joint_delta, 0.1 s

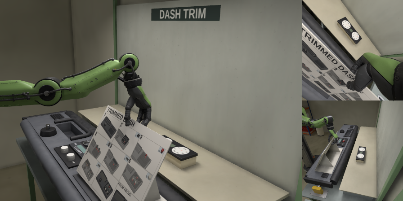R joints 82 50 30 -103 -33, 459 -653 1149, -53 -3 -85, 80 -34 -49, 22, tips 15 26 124, 21 63 125, 4 63 125, -13 64 122. Torso joints 735. Base. Camera -327 -1192 1505, 83 49 -27, 51 -86 1

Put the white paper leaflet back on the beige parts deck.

R500500501500500491t500505500i500495500m500495500r500495500 B500500500
